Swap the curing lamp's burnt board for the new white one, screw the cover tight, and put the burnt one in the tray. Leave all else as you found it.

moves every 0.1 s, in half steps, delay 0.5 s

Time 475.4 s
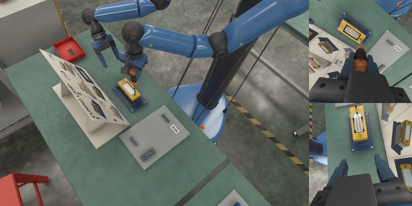C561 R456719421537582457424500435068e511659467 L485689383499600500589501455031e563648390

hold
hold
hold
L500498500
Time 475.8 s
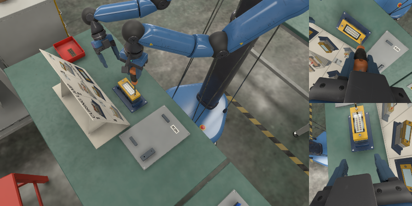C561 R456719421537582457424500435068e511659467 L485688383499600500589501455031e563648390

L500498500500494500500
L500498500500464500500
L500498500500432500500
L502498500500420500500
L502500502500418500500
L500500502500416500500
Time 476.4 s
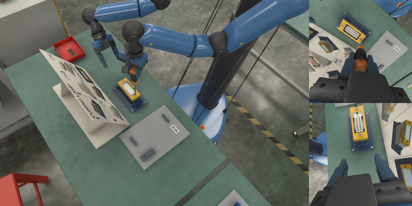C561 R456719421537582457424500435068e511659467 L485688383499600500590501457031e563648390

L500498500500416500500
L500498500500418500500
L500500500500418500500
L500498502500416500500
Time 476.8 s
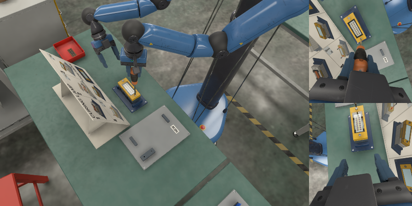C561 R456719421537582457424500435068e511659467 L485688383499600500599501512031e563648390

L502498502500416500500
L502498500500416500500
L500500500500418500500
L500500500500418500500
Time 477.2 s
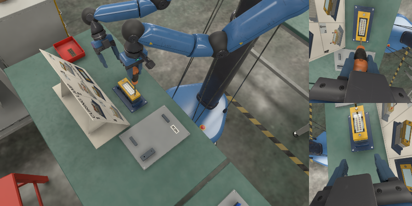C561 R456719421537582457424500435068e511659467 L485688383499600499572501569031e563648390

L500498500500416500500
L500498500500416500500
L500498496502416500500
L502498496502416500500
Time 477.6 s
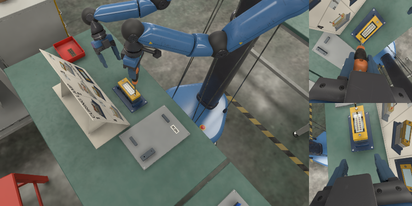C561 R456719421537582457424500435068e511659467 L485688383500600499516501599031e563648390

L502500500500416500500
L500500504498418500500
L500498502500424500500
L504498502500452502500
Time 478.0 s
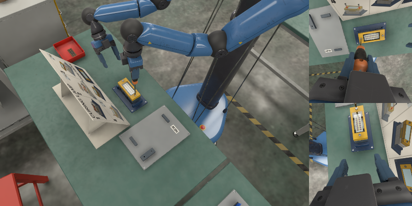C561 R456719421537582457424500435068e511659467 L485688383501600499454501589031e562647390

hold
L502500500500498500500
hold
hold
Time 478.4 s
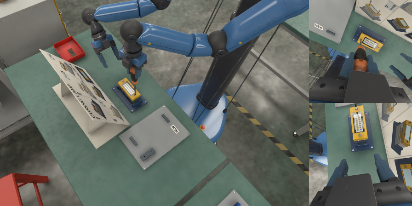C561 R456719421537582457424500435068e511659467 L485688383501600500411501545031e562647390

hold
hold
L498498500
hold
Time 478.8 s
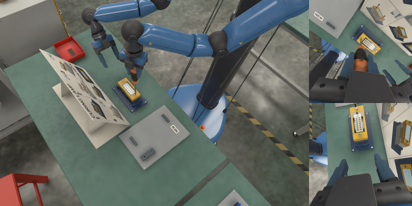C561 R456719421537582457424500435068e511659467 L485688383501600500408501539031e563648390

hold
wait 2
L500498502
hold
hold
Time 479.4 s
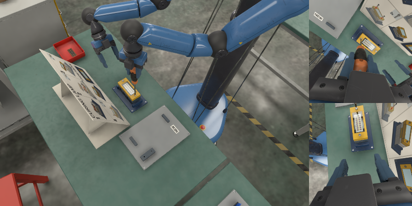C561 R456719421537582457424500435068e511659467 L485688383501600500408501539031e562647390

hold
L500500500
L500504500
L502504500
L502504500
L500504500
L500506500
L502504500
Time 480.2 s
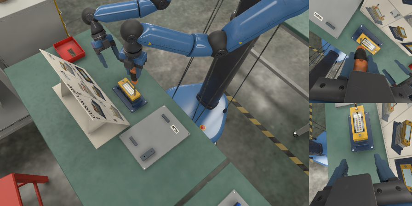C561 R456719421537582457424500435068e511659467 L485688383501600500408501539031e562647390

L502506500
hold
hold
hold
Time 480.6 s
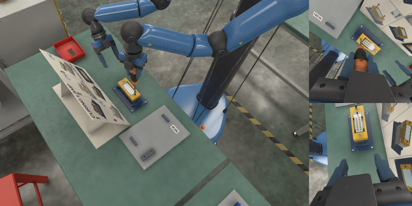C561 R456719421537582457424500435068e511659467 L485689383501600500408501539031e562647390

L500504500
L500506500
hold
L502508500
hold
L502508500500510500500
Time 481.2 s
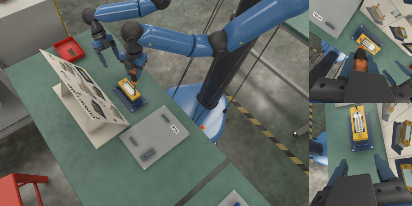C561 R456719421537582457424500435068e511659467 L485689383501600500408501539031e562647390

L502510500500532500500
L502508500500548500500
L498508500500552498500
L498508500500552498500
L502508500500554500500
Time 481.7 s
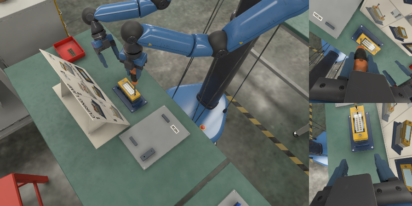C561 R456719421537582457424500435068e511659467 L485689383501600500408501540031e563648390

L502508500500554500500
L502508500500552500500
L502508500500552500500
L502508500500554500500
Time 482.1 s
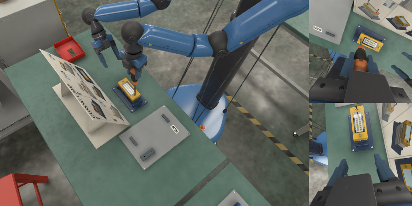C561 R456719421537582457424500435068e511659467 L485689383501600499427501568031e562647390

L502508500500554500500
L502508500500552500500
L498510500500552498500
L498508500500554498500
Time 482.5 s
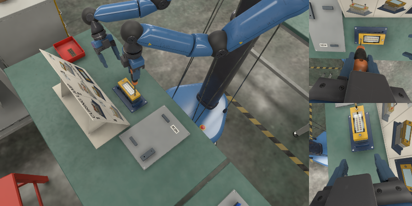C561 R456719421537582457424500435068e511659467 L485689383500600499460501591031e563648390

L502508500500554500500
L502508500500554500500
L502510500500552500500
L502508500500552500500
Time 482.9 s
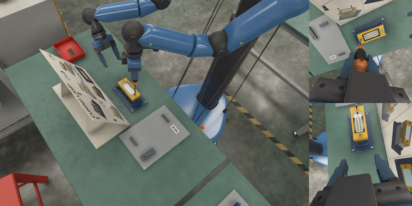C561 R456719421537582457424500435068e511659467 L485689383500600499499501600031e562648390

L502508500500554500500
L502508496502554500500
L498508496502552498500
L498508500500552498500
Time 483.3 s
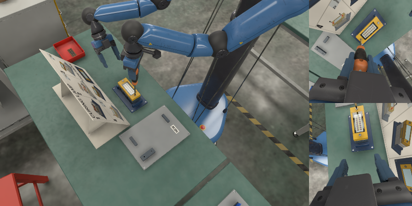C561 R456719421537582457424500435068e511659467 L485689383500600498538502592031e563648390

L502508504498554500500
L504510500500554502500
L502508500500552500500
L502508500500552500500
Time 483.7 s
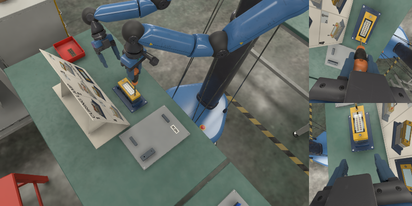C561 R456719421537582457424500435068e511659467 L485689383499600500571501570031e563648390

L502508500500554500500
L498508500500554498500
L498510500500552498500
L502508500500552500500
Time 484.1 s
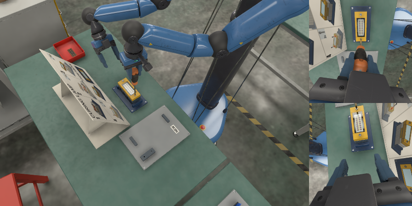C561 R456719421537582457424500435068e511659467 L485689383499600499593501537031e563648390

L502508500500552500500
L502510500500554500500
L502504498502540500500
L502498498502514500500
